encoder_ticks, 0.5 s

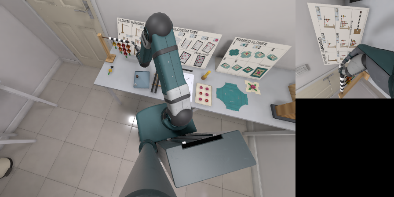R joints -10 47 113 -55 152, 714 114 249, 85 43 30, 45 -30 -84, 7, tips 15 32 125, 15 63 125, 6 44 67. Torso joints 670. Base. Camera -5 161 836, 35 -8 -93, -22 -97 0
1938,2582,3336,1427,3780,7,15,32,125,15,63,125,6,44,67,670,0,0,2048

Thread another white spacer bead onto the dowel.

1931,2606,3318,1391,3751,0,16,37,123,16,58,123,6,44,67,670,0,0,2048
